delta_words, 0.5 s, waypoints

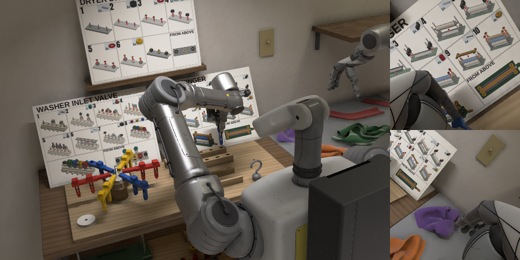R 485 576 1475, 0 100 0, -46 0 89, 104, tips 9 -10 133, 25 112 135, 7 113 135, -11 113 131. L 41 703 1509, 0 100 0, 33 0 -94, 3, tips 16 -37 134, 18 -64 135, 7 -47 73, -11 -44 65. Base. Camera 826, -3 42 91, 100 8 0

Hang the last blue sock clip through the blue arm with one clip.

R left 1t500500500 L left 81 up 55 near 32 cw 11 close 3t503471488i504529487m500499495r500498496 B500500500
